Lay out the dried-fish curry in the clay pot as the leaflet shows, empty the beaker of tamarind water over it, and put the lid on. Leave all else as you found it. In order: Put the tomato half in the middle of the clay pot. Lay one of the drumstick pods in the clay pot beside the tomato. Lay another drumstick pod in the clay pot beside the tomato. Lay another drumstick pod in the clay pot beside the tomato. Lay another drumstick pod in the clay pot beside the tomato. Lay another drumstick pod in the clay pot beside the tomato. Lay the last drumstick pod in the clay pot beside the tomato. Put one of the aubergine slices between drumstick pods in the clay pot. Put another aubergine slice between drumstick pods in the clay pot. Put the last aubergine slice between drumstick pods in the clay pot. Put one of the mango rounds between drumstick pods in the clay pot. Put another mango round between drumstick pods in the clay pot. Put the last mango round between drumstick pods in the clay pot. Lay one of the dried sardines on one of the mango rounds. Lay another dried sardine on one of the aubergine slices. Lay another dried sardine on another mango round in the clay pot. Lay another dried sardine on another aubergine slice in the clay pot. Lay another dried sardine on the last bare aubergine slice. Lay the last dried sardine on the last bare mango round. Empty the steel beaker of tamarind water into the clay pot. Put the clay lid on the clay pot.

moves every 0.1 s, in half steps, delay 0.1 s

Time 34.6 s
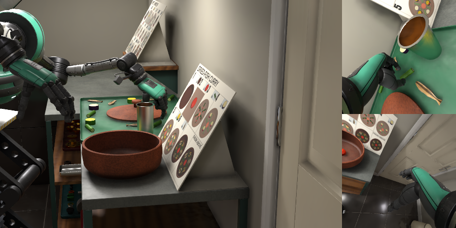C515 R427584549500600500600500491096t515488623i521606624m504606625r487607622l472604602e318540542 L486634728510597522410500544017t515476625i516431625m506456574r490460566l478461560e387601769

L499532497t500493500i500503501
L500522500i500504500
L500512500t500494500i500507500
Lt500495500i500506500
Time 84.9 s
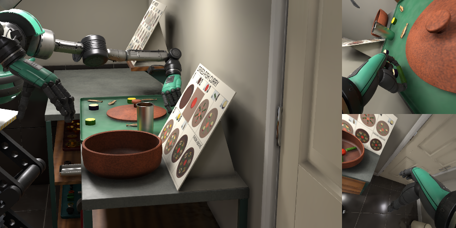C515 R427584549500600500600500491096t515488623i521606624m504606625r487607622l472604602e318539542 L502638758529595489535500594037t515490624i515419626m506456563r490459557l478459551e428578749

L500510500t500502500i500499500
L500496500t499502500i500498500e500498500
L500484500t500503500i500497500e487510519
L500472500500496500500t500493500i500505500m500500510r500501508l501502507e474518538
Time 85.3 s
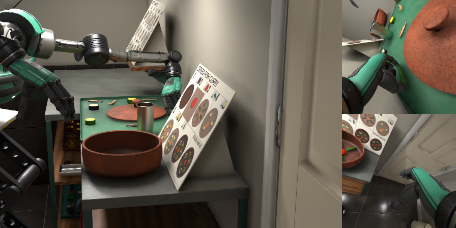C515 R427584549500600500600500491096t515488623i521606624m504606625r487607622l472604602e318539542 L502639758529595489535500594041t515492624i515417626m506456564r491459558l478459552e430576747

L499466502499488502500t500488500i500511500e464524545
L499468502501478504500t500488500m500500508
L499478502501466504500t500490500l500500502
L500484500500456506500t500501500
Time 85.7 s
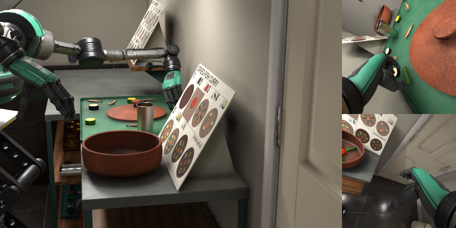C515 R427584550500600500600500491096t515488623i521606624m504606625r487607622l472604602e318540542 L502633758528596493524500597025t515481625i515426626m506457574r491460566l479461559e423580754

L499486502499448508500t500498500i500508499m500500499
L500486500499440508500i500504500m500499500
L499488502499432510500t500495500m500500501
L501488503496428511500t500496499i500503499m500500501
